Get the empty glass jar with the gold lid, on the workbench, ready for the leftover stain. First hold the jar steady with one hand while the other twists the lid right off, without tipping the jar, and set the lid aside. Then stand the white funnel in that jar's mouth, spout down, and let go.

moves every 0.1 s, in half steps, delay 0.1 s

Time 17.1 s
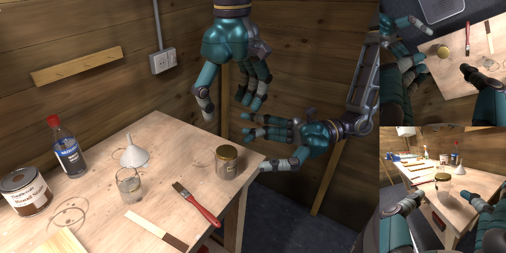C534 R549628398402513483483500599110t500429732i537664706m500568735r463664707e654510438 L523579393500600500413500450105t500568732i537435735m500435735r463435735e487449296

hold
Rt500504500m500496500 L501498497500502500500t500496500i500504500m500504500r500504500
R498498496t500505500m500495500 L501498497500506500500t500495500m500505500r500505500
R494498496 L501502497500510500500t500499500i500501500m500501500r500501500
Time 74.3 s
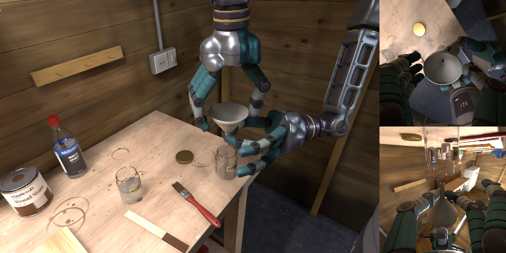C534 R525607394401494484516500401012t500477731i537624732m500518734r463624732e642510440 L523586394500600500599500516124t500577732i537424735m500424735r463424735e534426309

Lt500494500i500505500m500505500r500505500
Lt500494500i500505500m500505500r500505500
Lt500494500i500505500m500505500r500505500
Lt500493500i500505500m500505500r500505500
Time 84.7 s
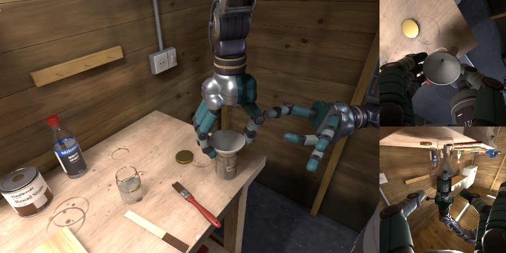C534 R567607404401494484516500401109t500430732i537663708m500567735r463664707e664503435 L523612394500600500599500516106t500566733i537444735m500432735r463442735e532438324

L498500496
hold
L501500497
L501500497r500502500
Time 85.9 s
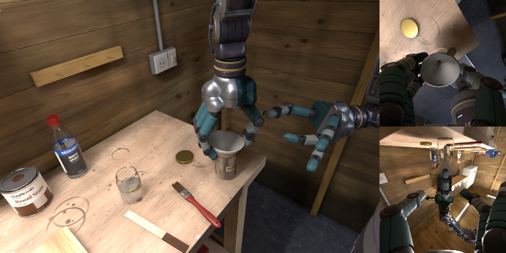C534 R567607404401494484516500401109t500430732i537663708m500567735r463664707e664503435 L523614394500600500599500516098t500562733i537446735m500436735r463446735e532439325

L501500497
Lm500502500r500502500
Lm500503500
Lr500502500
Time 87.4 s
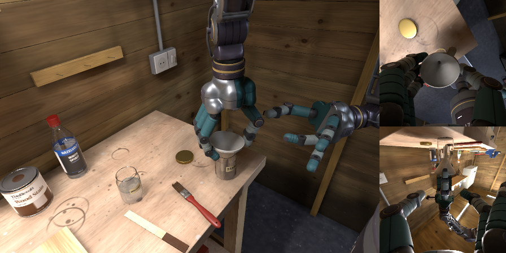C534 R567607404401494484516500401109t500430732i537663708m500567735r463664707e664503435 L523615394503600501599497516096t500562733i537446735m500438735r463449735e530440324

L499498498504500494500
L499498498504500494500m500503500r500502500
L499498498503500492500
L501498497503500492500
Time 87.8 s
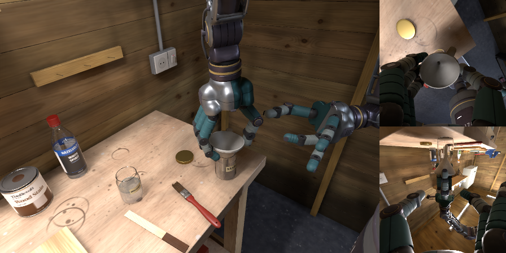C534 R567607404401494484516500401109t500430732i537663708m500567735r463664707e664503435 L523615394506600503598493516095t500562733i537446735m500439735r463450735e525440323

L501496497504500494500
L500496496504500494500m500503500
L498498496
hold
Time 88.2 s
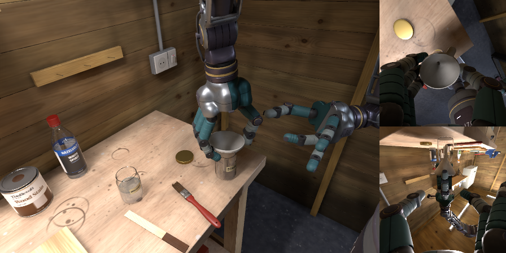C534 R567607404402494484516500401109t500430732i537663708m500567735r463664707e664503435 L523615394511599505598489516094t500562733i537446735m500440735r463451735e521441321

L502498499501500497500
hold
hold
hold
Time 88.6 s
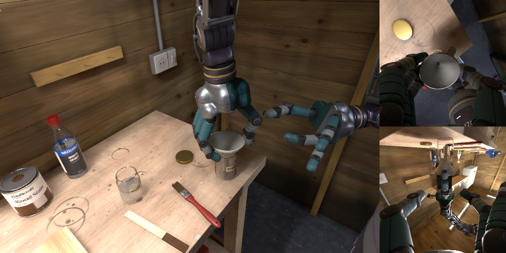C534 R567607404401494484516500401109t500430732i537663708m500567735r463664707e664503435 L523615395512599505598487516093t500562733i537446735m500440735r463451735e519442320

Lt500499500m500501500
Lt500499500m500499500
Lt500501500i500499500r500499500
Lt500502500i500498500m500498500r500498500
Lt500503500i500497500m500497500r500497500
Lt500504500i500496500m500497500r500496500
Lt500508500i500489500m500492500r500487500
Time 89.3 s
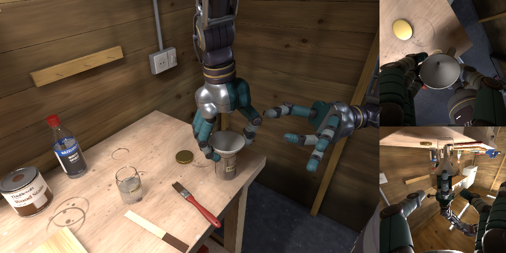C534 R567607404401494484516500401109t500430732i537663708m500567735r463664707e664503435 L523615395512599505598487516097t500563733i537445735m500438735r463450735e518442320

Lt500513499i500485500m500487500r500480500
Lt500516499i500482500m500484500r500477500
Lt500518499i500482499m500483499r500479499
Lt500519499i500482499m500483499r500481499
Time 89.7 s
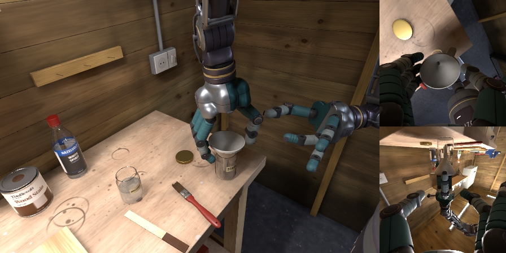C534 R567607404401494484516500401109t500430732i537663708m500567735r463664707e664503435 L523615395512599505598487516121t500575732i537429735m500425735r463430735e518442320

Lt500519500i500482500m500482500r500482500
Lt500513500i500487500r500487500
Lt500506500m500495500
Lm500501500
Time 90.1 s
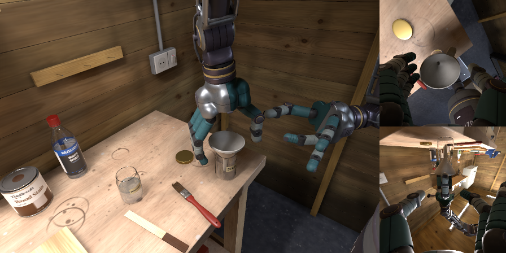C534 R567607404401494484516500401109t500430732i537663708m500567735r463664707e664503435 L523615395512599505598487516164t500596732i537407735m500404735r463407735e519442320

hold
hold
hold
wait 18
L500490496
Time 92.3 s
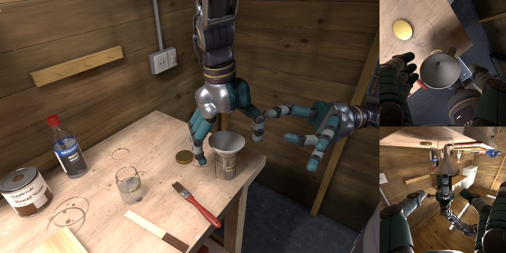C534 R567607404401494484516500401109t500430732i537663708m500567735r463664707e664503435 L523615395512599505598487516165t500597732i537405735m500404735r463405735e519442320

L498482496
L498468496
L496454496
L493438495e495478469
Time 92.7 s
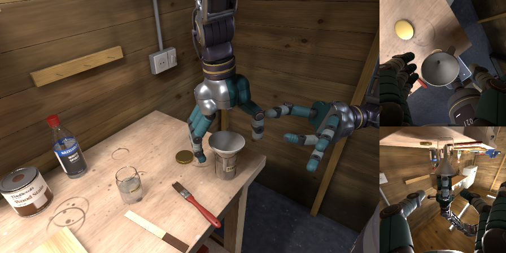C534 R567607404402494484516500401109t500430732i537663708m500567735r463664707e664503435 L523611395512599505598487516165t500597732i537405735m500404735r463405735e519440318

L489426492e495472462
L487420488
L487420488
L487422487
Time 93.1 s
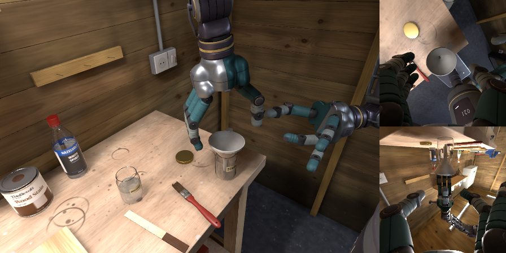C534 R567607404402494484516500401109t500430732i537663708m500567735r463664707e664503435 L521597393512599506598488516165t500597732i537405735m500405735r463405735e519433310

L484426486
L481428485
L479432484
L476432483
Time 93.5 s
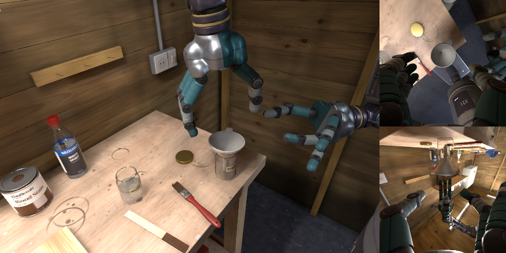C534 R567607404402494484516500401109t500430732i537663708m500567735r463664707e664503435 L517583391512599506598487516165t500597732i537405735m500405735r463405735e520427301

L474432479
L474434475
L474440475
L476450479
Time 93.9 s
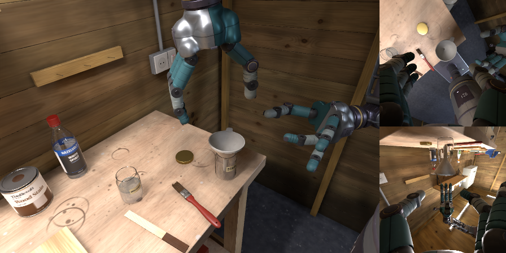C534 R567607404402494484516500401109t500430732i537663708m500567735r463664707e664503435 L512570387512599506598487516165t500597732i537405735m500405735r463405735e520422292

L480462483
L485474488
L491484491
hold
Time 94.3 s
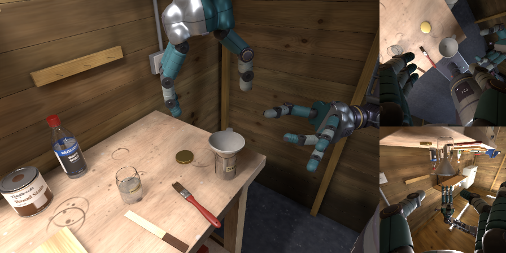C534 R567607404402494484516500401109t500430732i537663708m500567735r463664707e664503435 L508563385512599506598487516165t500597732i537405735m500405735r463405735e520420286

hold
L500496496
hold
hold
hold
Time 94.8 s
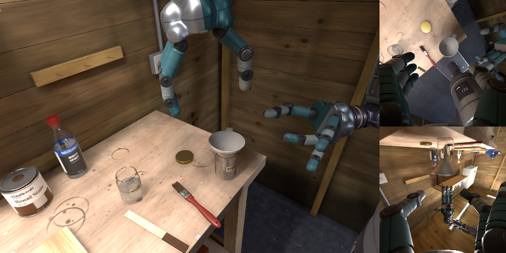C534 R567607404401494484516500401109t500430732i537663708m500567735r463664707e664503435 L508563384512599505598487516165t500597732i537405735m500405735r463405735e520420286

hold
hold
hold
hold
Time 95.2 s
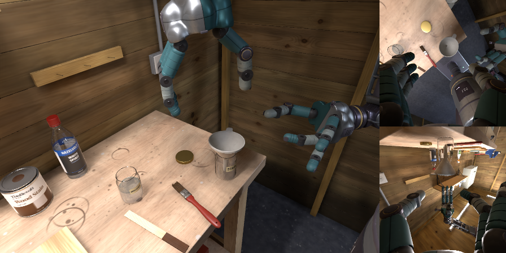C534 R567607404401494484516500401109t500430732i537663708m500567735r463664707e664503435 L508563384512599505598487516165t500597732i537405735m500405735r463405735e520420286

hold
hold
hold
hold
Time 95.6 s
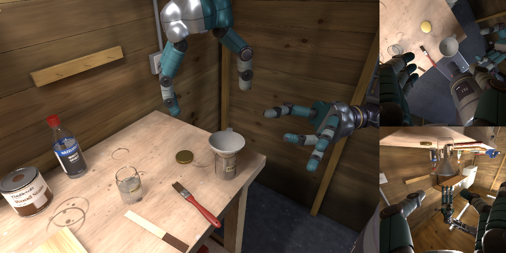C534 R567607404401494484516500401109t500430732i537663708m500567735r463664707e664503435 L508563384512599505598487516165t500597732i537405735m500405735r463405735e520420286

done
